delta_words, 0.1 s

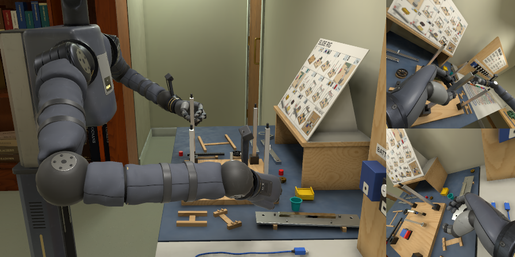R 143 420 842, -17 47 87, 97 24 6, 36, tips 15 22 124, 24 72 125, 6 73 125, -10 40 66, -21 39 60. L -10 355 1229, -1 17 -99, -100 0 1, 8, tips 15 -34 124, 24 -57 125, 7 -57 125, -10 -43 56, -22 -42 51. Base. Camera 1362, -1 30 95, 100 2 0

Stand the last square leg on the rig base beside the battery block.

R right 0 close 1t500500500i500500500m500499500r500501499l500500500 L left 1 down 3 near 1 close 8t501488496i499506498m499507497r501501500l500500500 B500500500
